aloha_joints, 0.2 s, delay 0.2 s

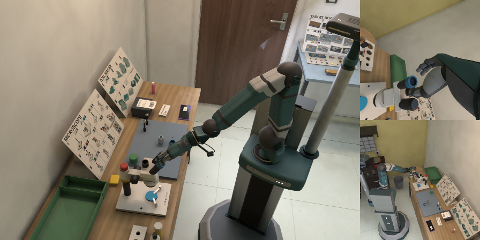R joints 42 -4 136 -15 -29, 423 -336 335, 15 -54 -83, 89 -29 35, 50, tips 15 14 124, 24 79 125, 6 79 125. Torso joints 660. Base. Camera 1155 126 1321, -66 -36 -66, -51 86 4
[0.742, -0.067, 2.373, -0.270, -0.511, 0.52, 0.015, 0.014, 0.124, 0.024, 0.079, 0.125, 0.006, 0.079, 0.125, 0.660, 0.000, 0.000, 0.000]

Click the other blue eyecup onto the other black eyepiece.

[0.750, -0.127, 2.373, -0.195, -0.501, 0.51, 0.015, 0.014, 0.124, 0.024, 0.079, 0.125, 0.006, 0.080, 0.125, 0.660, 0.000, 0.000, 0.000]
